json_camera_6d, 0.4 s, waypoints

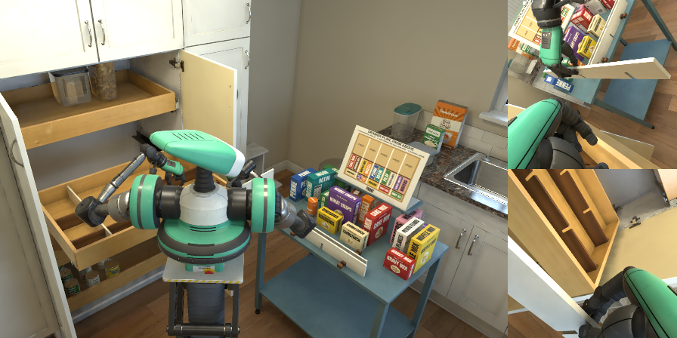R -78 91 1960, 18 67 72, -70 -43 57, 3, tips 15 36 124, 24 53 126, 7 54 125, -10 43 56, -22 42 51. L -351 72 1867, -7 74 67, -98 6 -17, 13, tips 15 -27 124, 15 -66 125, 7 -43 74, -10 -41 66, -21 -39 60. Base. Camera 2153, 4 -86 -50
{"right": {"position": [-0.078, 0.091, 1.960], "rotation": [-0.689, 0.608, -0.395, -0.703, -0.428, 0.568], "gripper": 0.003, "thumb": [0.015, 0.036, 0.124], "index": [0.024, 0.053, 0.126], "middle": [0.007, 0.054, 0.125], "ring": [-0.010, 0.043, 0.056], "little": [-0.022, 0.042, 0.051]}, "left": {"position": [-0.351, 0.072, 1.867], "rotation": [0.162, 0.673, -0.722, -0.984, 0.057, -0.169], "gripper": 0.013, "thumb": [0.015, -0.027, 0.124], "index": [0.015, -0.066, 0.125], "middle": [0.007, -0.043, 0.074], "ring": [-0.010, -0.041, 0.066], "little": [-0.021, -0.039, 0.060]}, "base": [0.000, 0.000, 0.000]}

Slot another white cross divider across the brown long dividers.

{"right": {"position": [-0.078, 0.091, 1.960], "rotation": [-0.689, 0.608, -0.394, -0.703, -0.429, 0.567], "gripper": 0.000, "thumb": [0.017, 0.053, 0.118], "index": [0.022, 0.044, 0.122], "middle": [0.006, 0.046, 0.121], "ring": [-0.010, 0.043, 0.056], "little": [-0.021, 0.042, 0.051]}, "left": {"position": [-0.350, 0.072, 1.867], "rotation": [0.162, 0.673, -0.721, -0.984, 0.056, -0.169], "gripper": 0.013, "thumb": [0.015, -0.027, 0.124], "index": [0.015, -0.067, 0.125], "middle": [0.007, -0.043, 0.074], "ring": [-0.010, -0.040, 0.066], "little": [-0.021, -0.039, 0.059]}, "base": [-0.047, -0.014, 0.229]}
